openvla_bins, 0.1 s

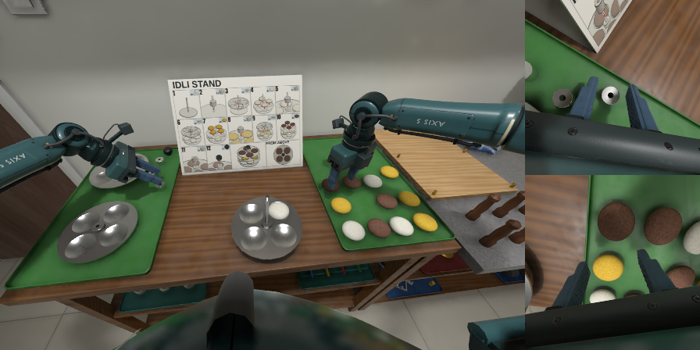R 223 14 569, 0 73 69, 87 -33 36, 64. L -320 1 607, 55 38 74, 44 62 -65, 39. Base. Camera 480, 0 -72 -69

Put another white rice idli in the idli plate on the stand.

145 123 133 128 122 121 149 128 128 128 128 128 128 90 128 128 128
